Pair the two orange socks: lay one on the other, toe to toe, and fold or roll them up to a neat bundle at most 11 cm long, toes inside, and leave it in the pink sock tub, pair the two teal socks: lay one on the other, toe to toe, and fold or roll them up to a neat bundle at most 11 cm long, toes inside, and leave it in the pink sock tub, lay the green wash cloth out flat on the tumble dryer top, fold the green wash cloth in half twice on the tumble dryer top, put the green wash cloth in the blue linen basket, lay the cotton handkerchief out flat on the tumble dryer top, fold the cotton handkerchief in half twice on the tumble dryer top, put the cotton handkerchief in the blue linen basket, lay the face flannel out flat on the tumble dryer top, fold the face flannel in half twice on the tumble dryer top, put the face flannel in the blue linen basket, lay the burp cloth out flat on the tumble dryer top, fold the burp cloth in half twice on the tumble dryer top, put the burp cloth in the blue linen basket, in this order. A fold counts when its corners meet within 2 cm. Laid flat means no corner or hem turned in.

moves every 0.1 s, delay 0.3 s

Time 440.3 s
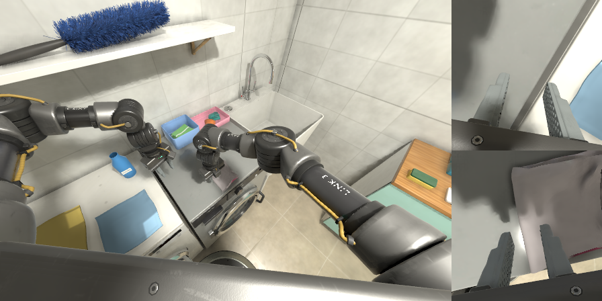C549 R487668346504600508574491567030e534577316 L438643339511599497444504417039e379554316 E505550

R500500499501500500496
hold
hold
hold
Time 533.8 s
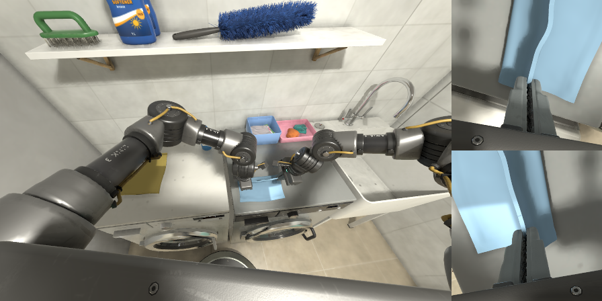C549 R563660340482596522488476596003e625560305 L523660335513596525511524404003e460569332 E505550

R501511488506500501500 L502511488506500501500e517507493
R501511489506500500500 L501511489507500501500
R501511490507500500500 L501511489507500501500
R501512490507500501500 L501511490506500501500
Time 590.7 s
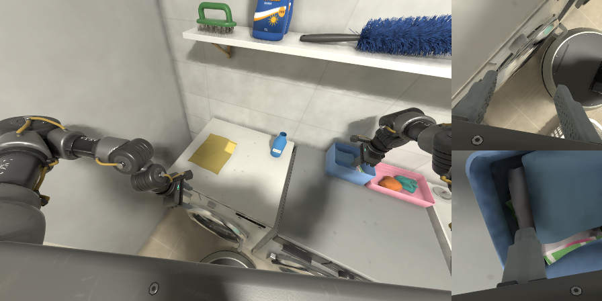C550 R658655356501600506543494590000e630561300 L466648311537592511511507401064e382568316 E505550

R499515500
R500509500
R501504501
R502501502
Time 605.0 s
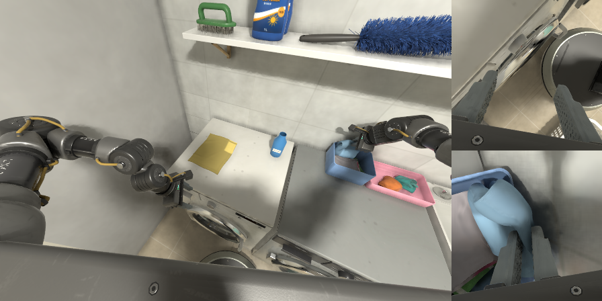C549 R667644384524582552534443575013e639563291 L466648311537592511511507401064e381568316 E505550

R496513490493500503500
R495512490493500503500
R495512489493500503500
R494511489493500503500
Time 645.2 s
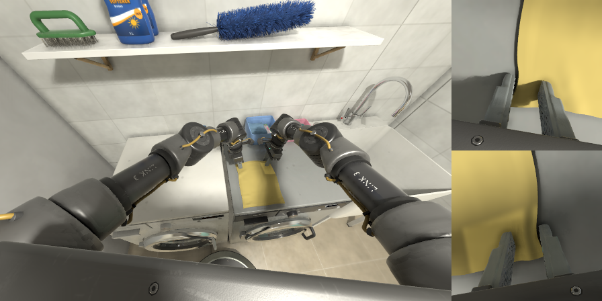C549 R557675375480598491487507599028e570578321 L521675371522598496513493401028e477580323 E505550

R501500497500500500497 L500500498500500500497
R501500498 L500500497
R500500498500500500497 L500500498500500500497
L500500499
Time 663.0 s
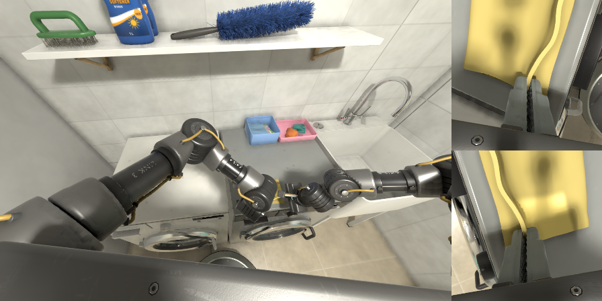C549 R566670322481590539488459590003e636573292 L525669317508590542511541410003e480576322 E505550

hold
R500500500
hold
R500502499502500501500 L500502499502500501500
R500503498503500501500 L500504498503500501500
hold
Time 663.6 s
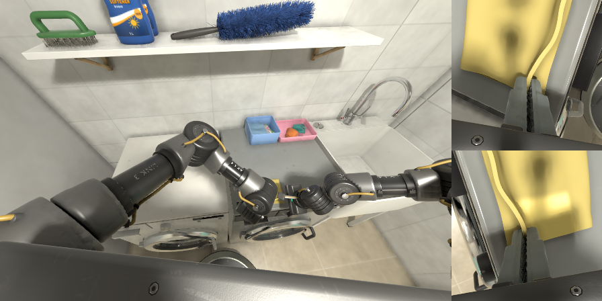C549 R566671322481590540489458590003e636575290 L525670316509590544512543410003e481578321 E505550

R500501499501500500500 L500501499501500500500
R499500500501500500500 L499500500
hold
hold
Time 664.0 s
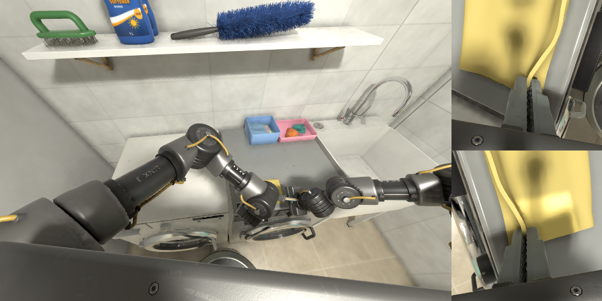C549 R566672321480589542489455589003e637577288 L525672316508589546511545411003e483579320 E505550

R500500500500500500513 L500500500500500500514
L500500500500500500513
R500500500
hold
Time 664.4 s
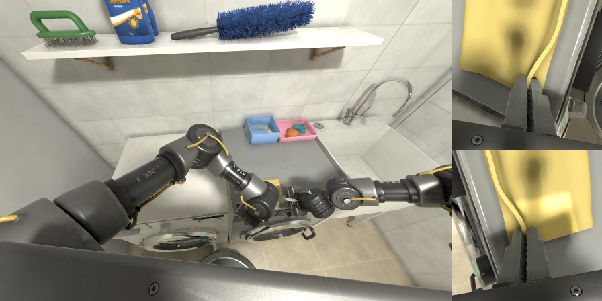C550 R566672321480588543489455588003e638577288 L526672316508588546511545412003e483579320 E505550

hold
hold
R500500500500500500510 L500500500500500500510
R500499498499500500500 L500499498e503496500
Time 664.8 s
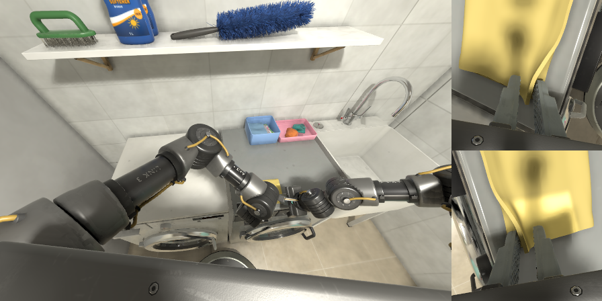C549 R566672321480588543489455588016e638577288 L525672316508588546511545411016e483579320 E505550

R500497496498500500508 L500497496499500500518
R500495494497500500500 L501495494497500499500
R501494493495500499500 L501494493494500499500
R500493495494500499500 L500493495494500499500
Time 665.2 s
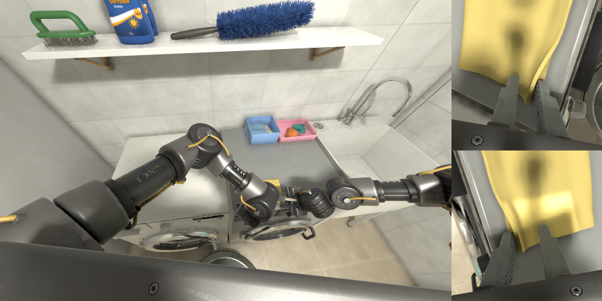C549 R566671321480589542489455589033e638577288 L525671315508588546511545411026e483578320 E505550

R500492498495500499500 L500492497495500499503
R500491499494500499500 L500491498494500499500
R500488499493500499504 L500487499493500499500
R500487499493500499500e491479515 L500487500493500500500
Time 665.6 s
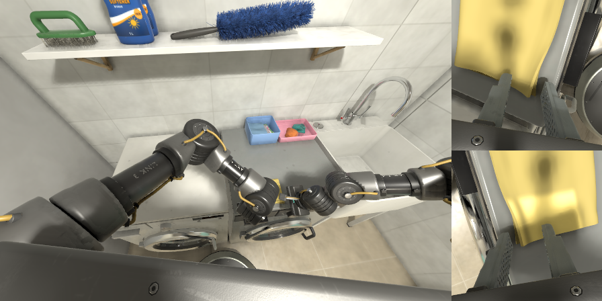C549 R566669318481591536489461592034e637573290 L526669313509591540512539408037e481576322 E505550

R500489499494500499500e494483511 L500490500494500500500
R500493500496500499500e495490507 L500493499
R500497500
hold
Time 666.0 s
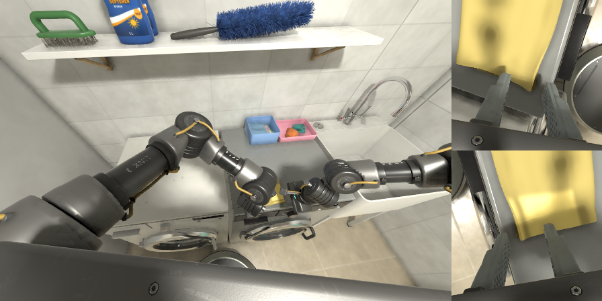C549 R567664318482594528488470595038e634567295 L526664313510595531512530405037e477572325 E505550

hold
L500500500499500499505
R499499501499502500500 L497499500e496496503
R498497502498505500500 L493497500499500499503e495490505
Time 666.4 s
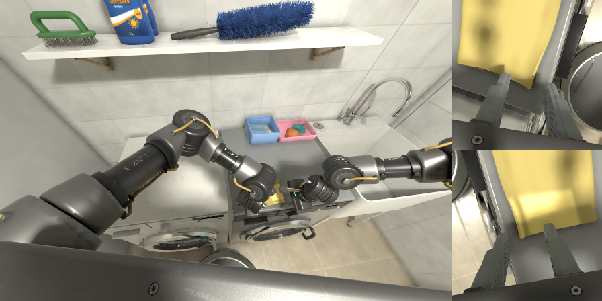C549 R567663318483595525488472595038e633564297 L526663313510595529512528405037e476571326 E505550

R496495504498510501500 L488494499499500498500
R494493505497514501500 L483492499498501497500
R492492506495516501500 L479492499497501497500
R490493506495516501500 L477492499497501497504
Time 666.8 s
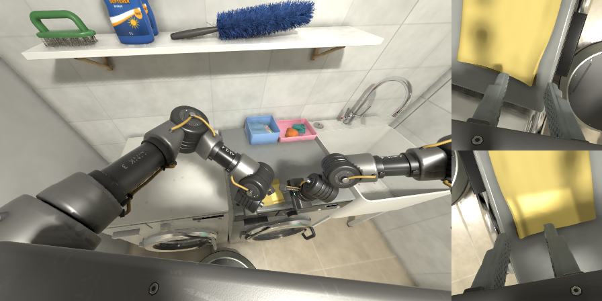C549 R566662318484596524493474596038e632564298 L524662312511595528512527404040e474569327 E505550

R489494506495517501500 L477491499497501496500
R489495505495517501505 L478491499497500496506
R489496505495517501500 L478492499497500497500
R488497505495516501500e480492515 L478493499497501497500
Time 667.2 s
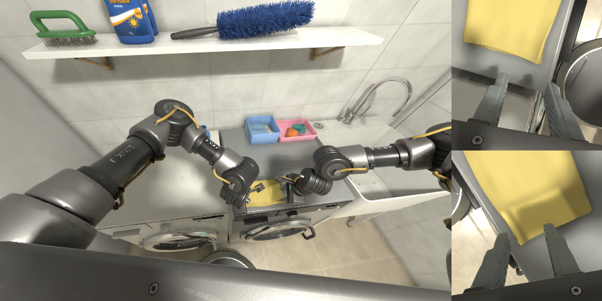C550 R563659321487597522516480597038e627561303 L516658312516596524512523403042e464567331 E505550

R487497505495516501500e479493514 L477493499497501497500
R486497505496517501497 L476494500497501497505
R485499504496517501500 L476494499497500496500
R486500504496517500507 L477494499498500497500
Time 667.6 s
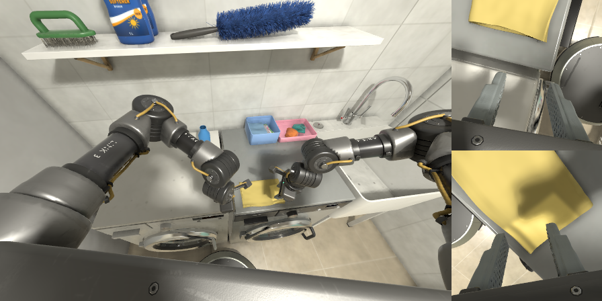C549 R558658323491598517539488591043e619559309 L506655312521596520512518402046e450566334 E505550

R485500503497517499500 L478495499498500497500e465498499
R485500503499517498500 L478496500498501498504e465498498
R484502503500517498500 L477496500499501498500e464499497
R483503503500517497500 L477495500499500497500e463499494
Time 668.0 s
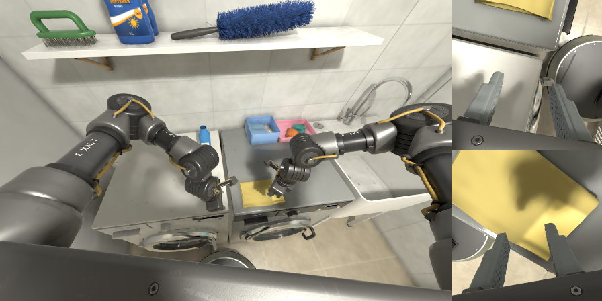C549 R552657325494599514561493579040e611558314 L496652311526595517513514402051e435565335 E505550

R481503503499517497500 L478496499499500497500
R480504502499518498500 L477496499499500498504
R479505502499518498500 L477497499499500498500
R479506502499517498500 L476497500498500498500
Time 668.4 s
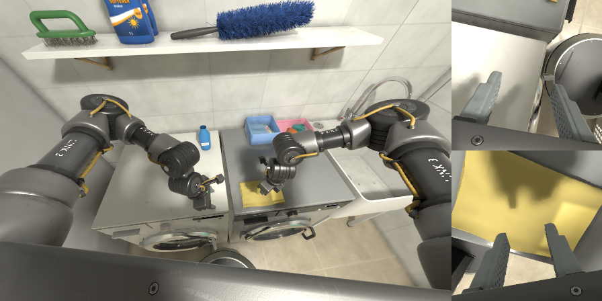C549 R545658326501599513578491561040e599559319 L487650311530594515513512402055e419565334 E505550

R478506502499517498500 L476497500498501498500
R477507501500517498500 L476497500499501498504
R476507501500517497500 L476497500499500497500
R478507501499515498500 L478497500
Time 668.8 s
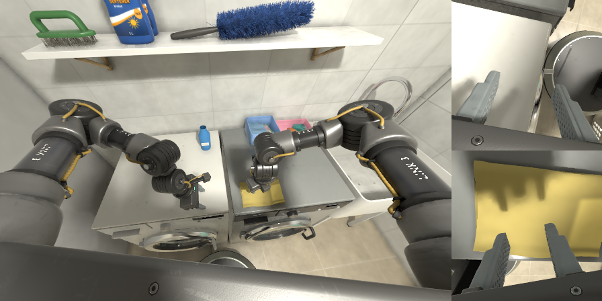C549 R536660327507599511591490539040e586562323 L477649311532594513513509401059e403565329 E505550

R483505501500511499500e483519498 L483498500499500498500
R489504501500508499500e494528495 L490500500
Re498520496 L496500500
R500501500
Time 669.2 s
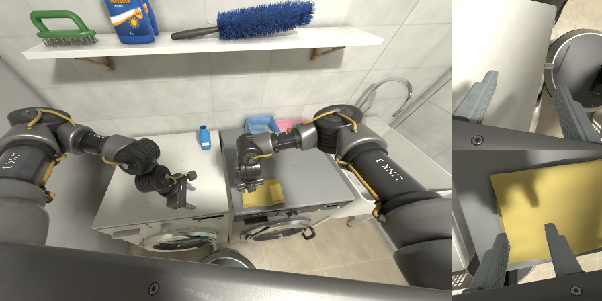C549 R527663328512599508598487517040e573566324 L468648311536593512513508401063e387565321 E505550

hold
hold
R499502499
R499504499
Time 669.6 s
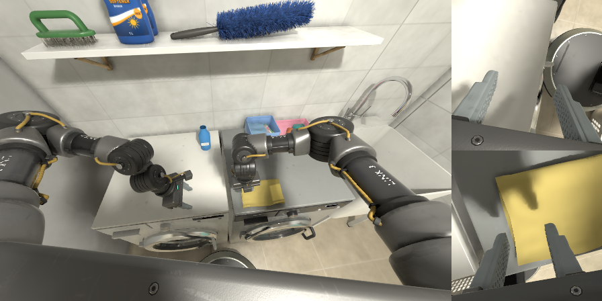C550 R525664328513599507598486512040e570573323 L465648311536593511513507401063e382565317 E505550

R498509499
R497512498500500499500e491504499
R497514498e488498501
R497514499500500499500e488496501
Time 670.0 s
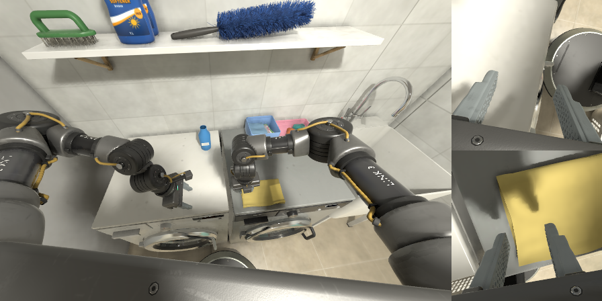C549 R524665328513599507598486512040e570574322 L465648311536593511513507401063e382565318 E505550

R498514500e491500500
R500513500e494503499
R501511500e497504499
R500507500e498501500
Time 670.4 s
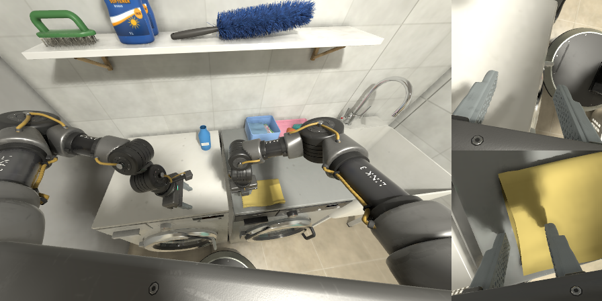C549 R523671327515599507598484512040e566575322 L465648311536593511513507401063e382566318 E505550

Re499501500
hold
hold
hold
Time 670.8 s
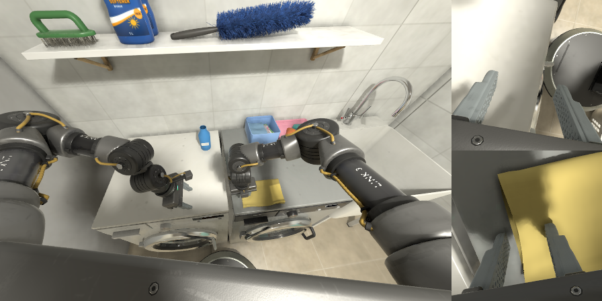C549 R523675327515599507598484512040e564575322 L465648311536593511513507401063e382565318 E505550

R501500500500500500497
R502500500
R503499500
R503499500500500500497
R503499500
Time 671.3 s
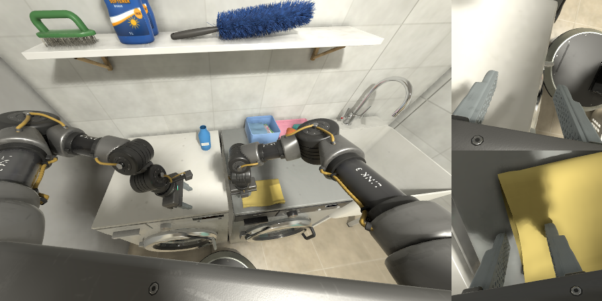C549 R523675327515599507598484512038e564576322 L465648311536593511513507401063e382565318 E505550

R503500500500500500497
R503499500
R503499500500500500497
hold
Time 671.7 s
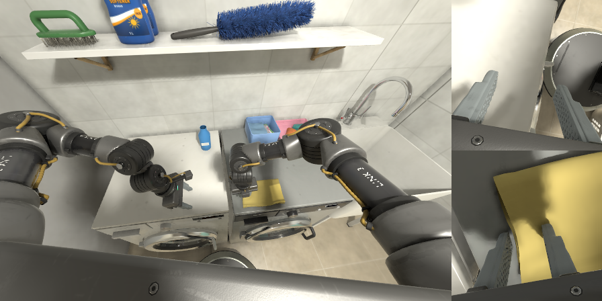C549 R524675327515599507598484512031e565575322 L465648311536593511513507401063e382565318 E505550

R502500500500500500497
R503499500
R503499500500500500497
R502499500
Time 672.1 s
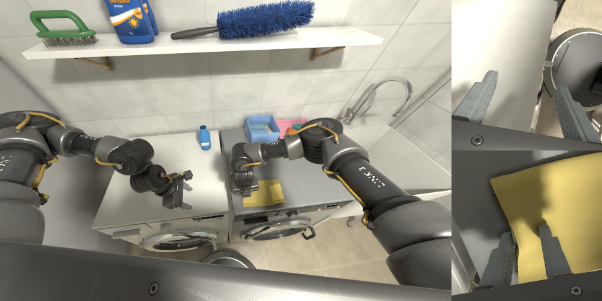C549 R525675327515599507598484512026e566575322 L465648311536593511513507401063e382565318 E505550

R501500500500500500497
hold
R500500500500500500497
hold
